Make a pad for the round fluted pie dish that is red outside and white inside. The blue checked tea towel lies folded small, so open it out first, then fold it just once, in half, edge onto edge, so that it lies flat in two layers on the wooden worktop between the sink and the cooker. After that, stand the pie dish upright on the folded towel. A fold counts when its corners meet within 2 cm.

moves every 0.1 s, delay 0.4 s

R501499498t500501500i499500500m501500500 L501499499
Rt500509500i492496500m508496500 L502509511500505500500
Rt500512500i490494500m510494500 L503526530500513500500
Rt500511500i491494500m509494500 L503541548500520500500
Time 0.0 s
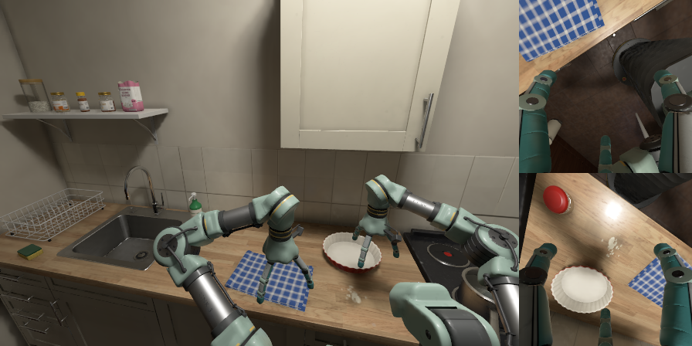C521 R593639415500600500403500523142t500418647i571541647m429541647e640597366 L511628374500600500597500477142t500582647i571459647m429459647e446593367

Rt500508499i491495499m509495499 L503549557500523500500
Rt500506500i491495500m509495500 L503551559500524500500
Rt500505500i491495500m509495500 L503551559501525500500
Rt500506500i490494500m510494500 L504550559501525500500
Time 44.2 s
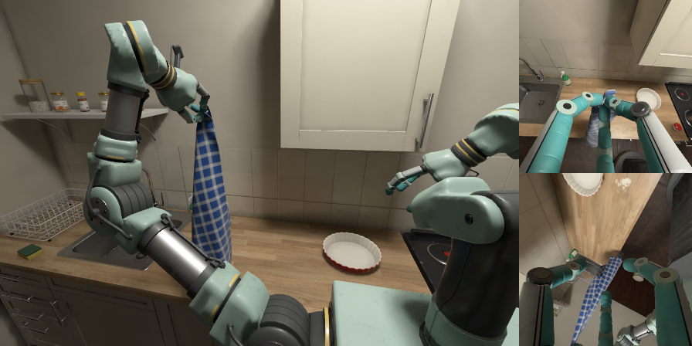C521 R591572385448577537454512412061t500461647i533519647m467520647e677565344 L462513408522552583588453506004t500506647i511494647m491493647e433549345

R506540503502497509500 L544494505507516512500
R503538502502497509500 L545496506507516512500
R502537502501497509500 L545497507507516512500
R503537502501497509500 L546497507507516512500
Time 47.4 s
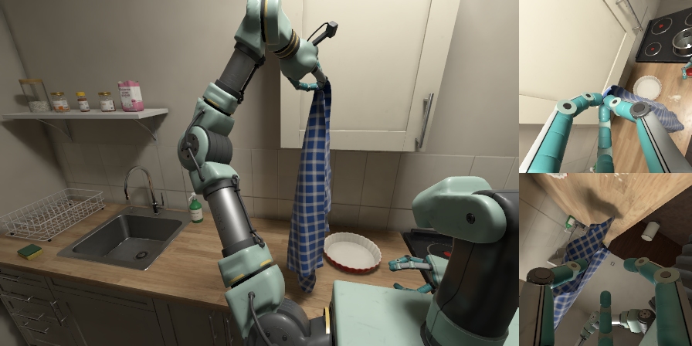C521 R603641392410531530468500405060t500462647i533519647m467519647e689635313 L540500417560550563557529423004t500506647i511494647m491493647e470531368

hold
L499499498500500501500
hold
hold
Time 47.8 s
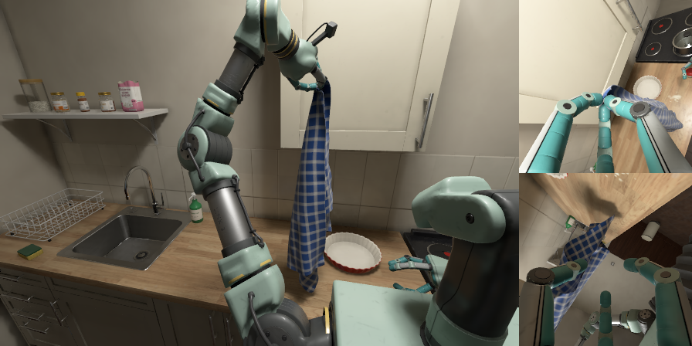C521 R603641392410531530468500405060t500462647i533519647m467519647e689635313 L540500417560550563557529423004t500506647i511494647m491493647e470531368

hold
hold
hold
hold
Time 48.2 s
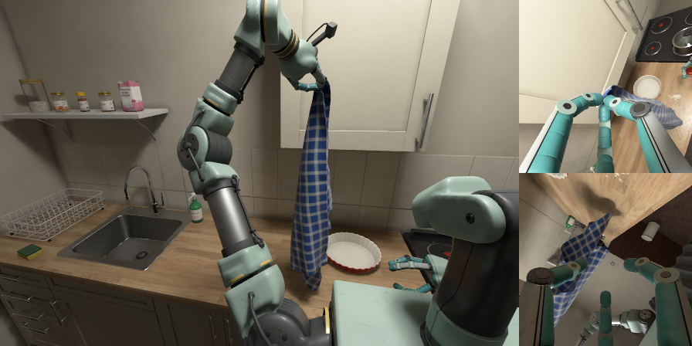C521 R603641392410531530468500405060t500462647i533519647m467519647e689635313 L539500417559550563557530423004t500506647i511494647m491493647e470531367

hold
hold
hold
hold
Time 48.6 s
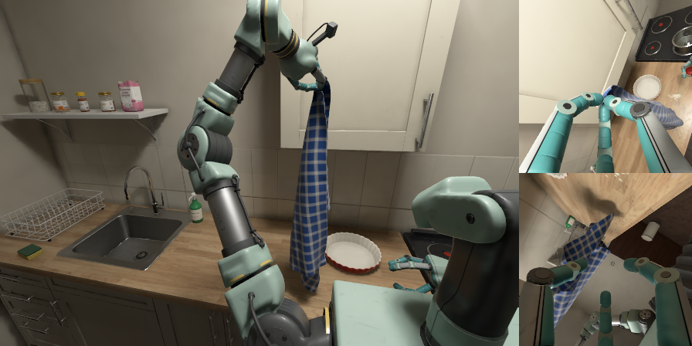C521 R603641392410531530468500405060t500462647i533519647m467519647e689635313 L540500417559550563557530423004t500506647i511494647m491493647e471531367

hold
hold
hold
hold
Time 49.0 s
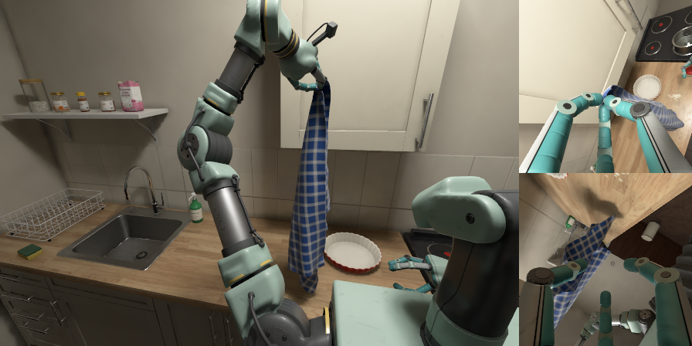C521 R603641392410531530468500405060t500462647i533519647m467519647e689635313 L540500417559550563557530423004t500506647i511494647m491493647e471531367

hold
hold
hold
R482501509500495504500t500505500i495497500m504497500
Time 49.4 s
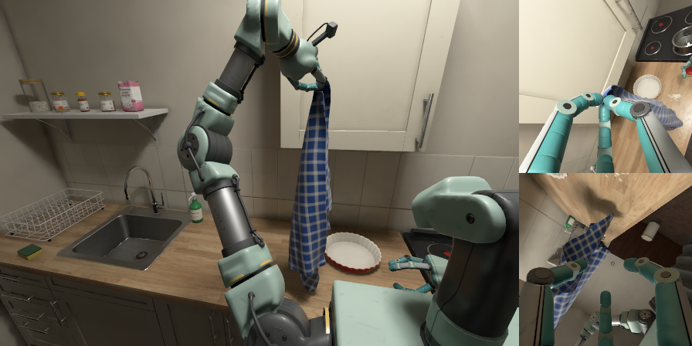C521 R603641392410531530468500405060t500462647i533519647m467519647e689635313 L540500417559550563557530423004t500506647i511494647m491493647e471531367

R465504520501490509500
R449506529501487512500t500505500m504497500
R446507532502486513500t500501500m502499500
R445506532502487513500t500505499i494496498m506497498
R446507530502487513500t500502500i498499500m502499500
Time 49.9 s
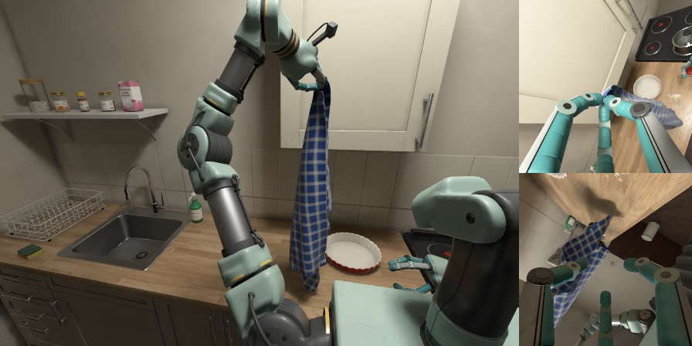C521 R602642393409530529469500405059t500463647i533519647m468519647e688636314 L540500417559550563557530423004t500506647i511494647m491493647e471531367

R447506529502487513500t500505498i494497498m506497498
R450506527502487512500t500500501i501501501m499500501
R464504519501491509500
R481501510t500498501m498501501
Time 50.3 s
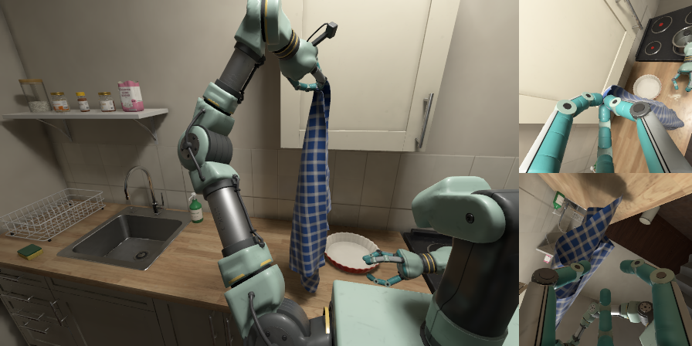C521 R585644404402515514485499401048t500468647i528516647m472516646e672646332 L540500417559550563557530423004t500506647i511494647m491493647e471531367

hold
hold
hold
hold
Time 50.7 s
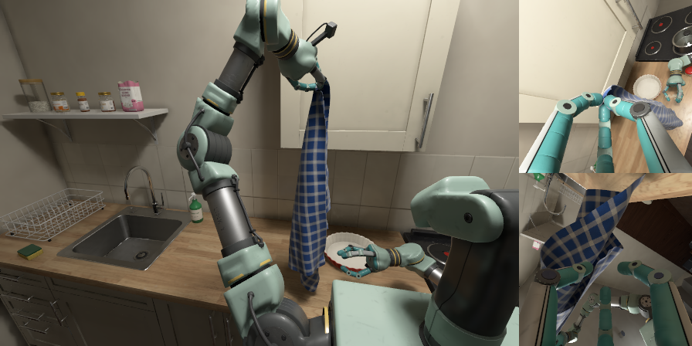C521 R568646413400501499501500400043t500470647i525514646m474514646e652649348 L539500417559550563557530423004t500506647i511494647m491493647e470530367

hold
R501499499
hold
R502499498
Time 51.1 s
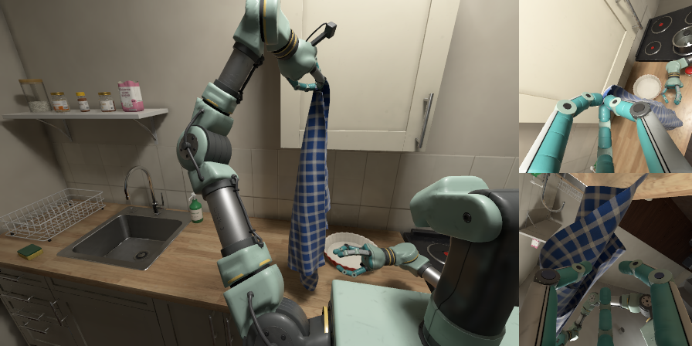C521 R567646414400500499501500400045t500469647i526515647m474515646e651649349 L539500417559550563557530423004t500506647i511494647m491493647e470530367

hold
hold
hold
hold
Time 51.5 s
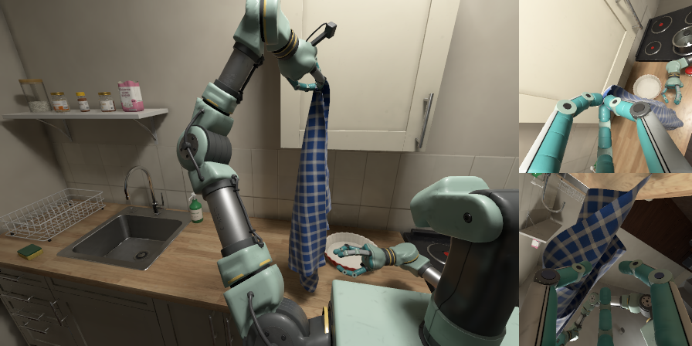C521 R567646414400500499501500400045t500469647i526515647m474515646e651649349 L539500417559550563557530423004t500506647i511494647m491493647e470530367

hold
hold
hold
hold
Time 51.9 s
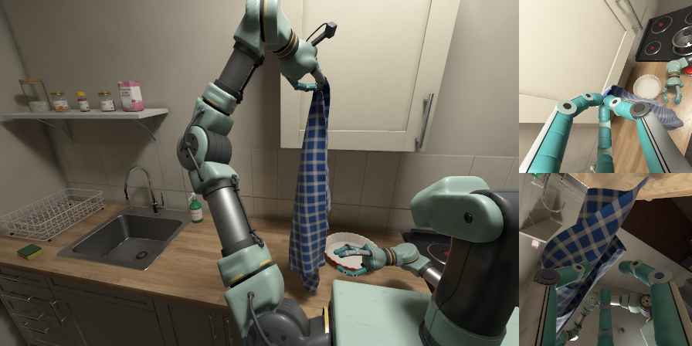C521 R567646414400500499501500400045t500469647i526515647m474515646e651649349 L539500417559550563557530423004t500506647i511494647m491493647e470530367

R489498497
R478498496
R468498494
R466498495
R466498494
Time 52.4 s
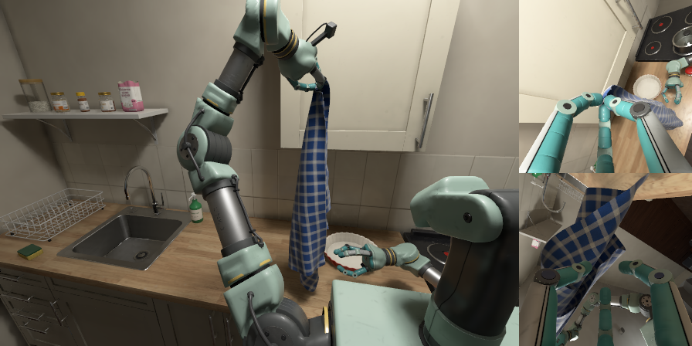C521 R567646414400500499501500400045t500469647i526515647m474515646e651649349 L539500417559550563557530423004t500506647i511494647m491493647e470530367

R468498495
R478498495
hold
hold
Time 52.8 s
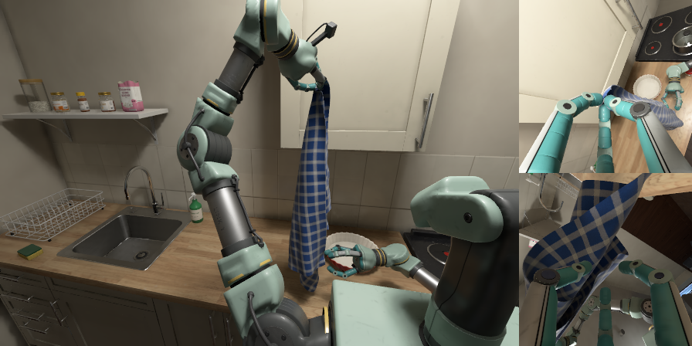C521 R556646413400500499501500400045t500469647i526515647m474515646e645651350 L539500417559550563557530423004t500506647i511494647m491493647e470530367

hold
hold
hold
R498498499t500503500i497499500m502499500
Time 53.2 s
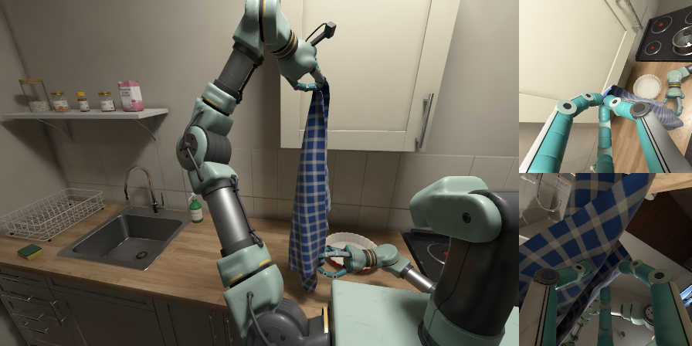C521 R550646413400500499501500400045t500469647i526515647m474515646e642652351 L539500417559550563557530423004t500506647i511494647m491493647e470530367

R496498499t500505500i495497500m504498500
Rt500505500
R498498498t500505500i495497500m504498500
Rt500505500i495497500m504498500
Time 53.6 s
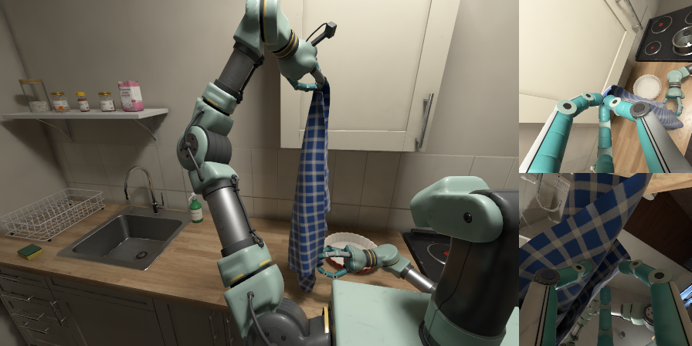C521 R550646413400500499501500400045t500469647i526515647m474515646e642652351 L539500417559550563557530423004t500506647i511494647m491493647e470530367

Rt500505500i495497500m504498500
Rt500505500i495497500m504498500
Rt500505500i495497500m504498500
Rt500505500i495497500m504498500
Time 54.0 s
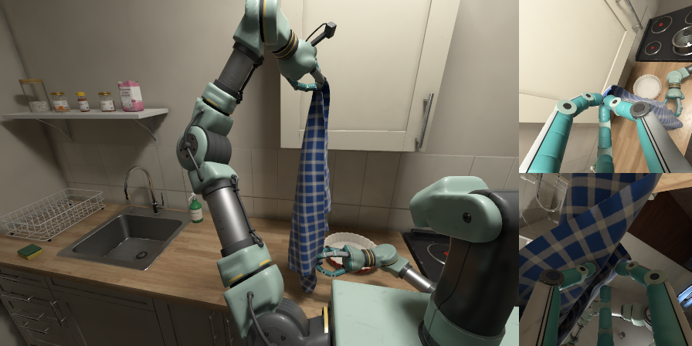C521 R549646413400500499501500400033t500475647i521512647m478513646e641652352 L539500417559550563557530423004t500506647i511494647m491493647e470530367

Rt500505500i495497500m504498500
Rt500505500i495497500m504497500
Rt500505500i495497500m504497500
Rt500505500i495497499m504497500
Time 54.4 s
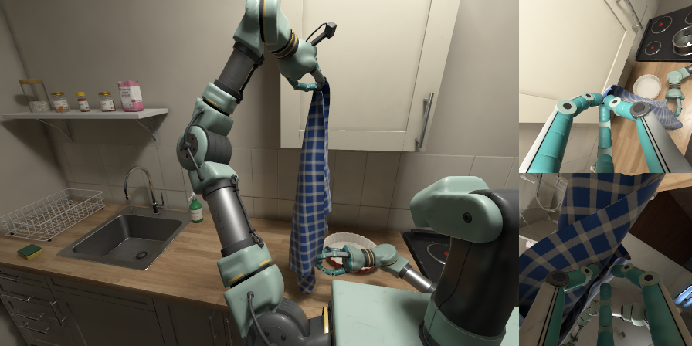C521 R548646413400500499501500400021t500482647i515509647m482510647e641652352 L539500417559550563557530423004t500506647i511494647m491493647e470530367

Rt500505500i494497499m505498500
Rt500505500i495497500m505498500
Rt500506500i495497500m505497500
R501498498t500507499i494496499m505497500
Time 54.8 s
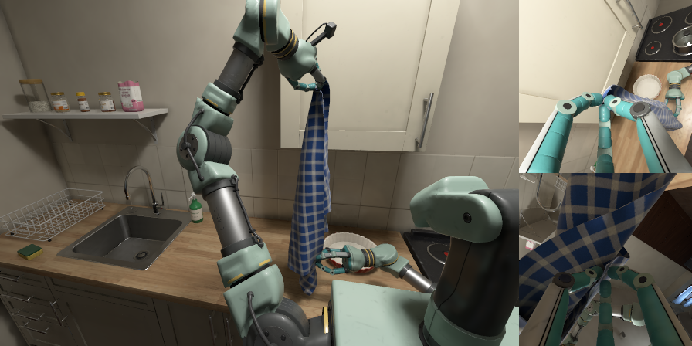C521 R548646413400500499501500400010t500488647i510506647m487507647e641652352 L539500417559550563557530423004t500506647i511494647m491493647e470530367

Rm506496499
Rt500503498i496497498
Rt500510495i489492493m510494494
Rt500516492i483489488m517490489
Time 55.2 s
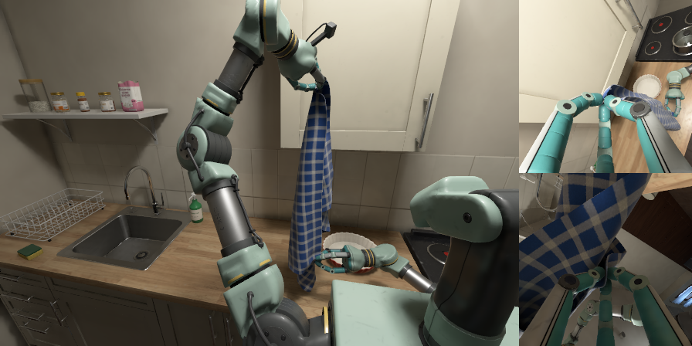C521 R548646413400500499501500400004t500491649i507505649m490506648e641652352 L539500417559550563557530423004t500506647i511494647m491493647e470530367

Rt500519490i478486485m521488486
Rm521488486
R506487494502501495500 L491502497497496497500
R514470488504503487500e530478504 L474507496493490494500
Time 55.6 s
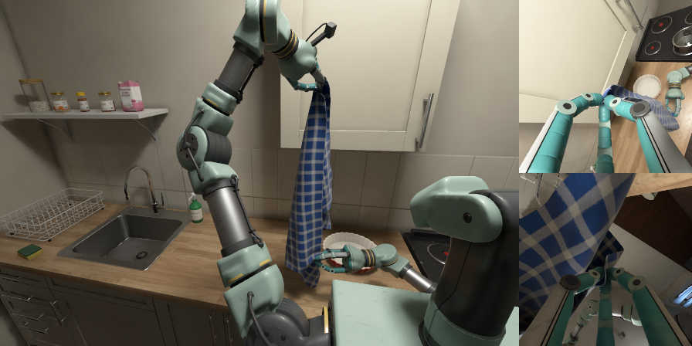C521 R548646413400500499501500400003t500491648i506505649m490506649e641652352 L539500417559550563557530423004t500506647i511494647m491493647e470530367

R522453483506504480500e546459508 L459512496489485491500
R525445480507505476500e549445512 L451514495487483490500
R525443479507505475500 L450515494487483490500
R525444479507505475500 L450516495487483490500
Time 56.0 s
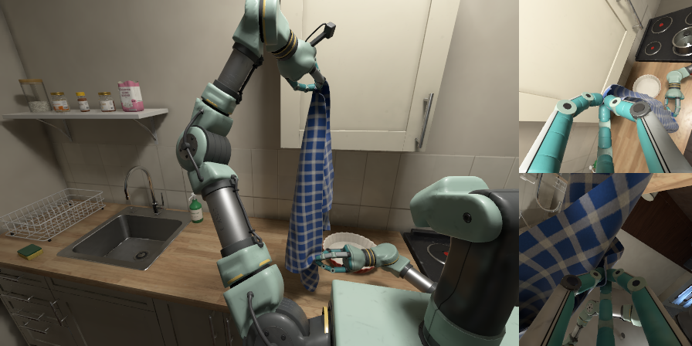C521 R549644412400502499501501400001t500492648i504505648m490506649e642651352 L538501417559550563559527424004t500506647i511494647m491493647e470531367

R525444480507505476500 L450516496487482490500
R525445480507505476500 L450516496486482490500
R523447480506505476500 L451518495486482490500
R520450480506505476500 L452521494486483490500
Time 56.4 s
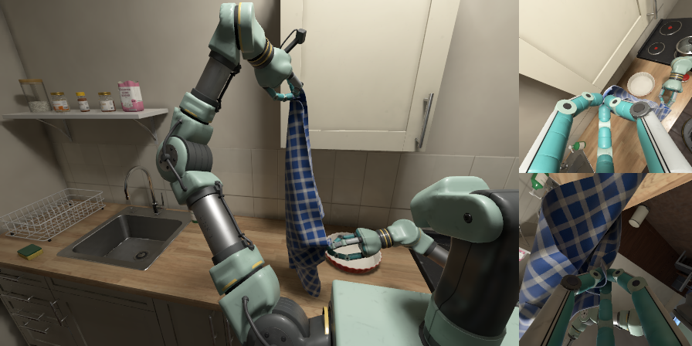C521 R557627406405530506496508400001t500492648i504505648m490506649e658635354 L521506416552554566575509434004t500506647i511494647m491493647e460535364

R516455481506505478500 L453527493487483490500
R512460482506504479500 L453533493487483490500
R508465483506504480500 L454538493487483491500
R506467484505504480500 L455541493487484491500
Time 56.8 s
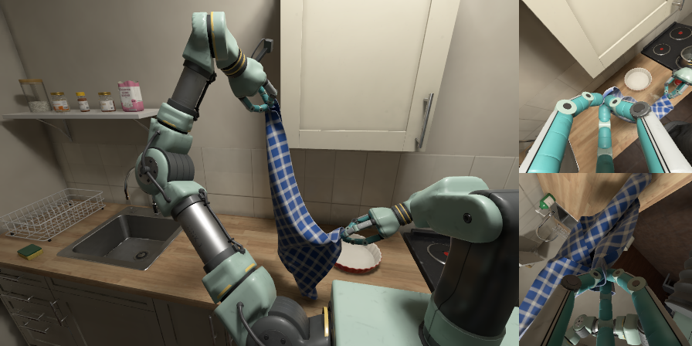C521 R566610400418555515493517402001t500492648i504505648m490506649e669609357 L503513416544559567587490452004t500506647i511494647m491493647e451539360

R505468484505504481500 L455543493487484491500
R506469484505504481500 L456543493488484490500
R506469483506504481500 L456543492488483490500
R506469483506504481500 L456543492487483491500
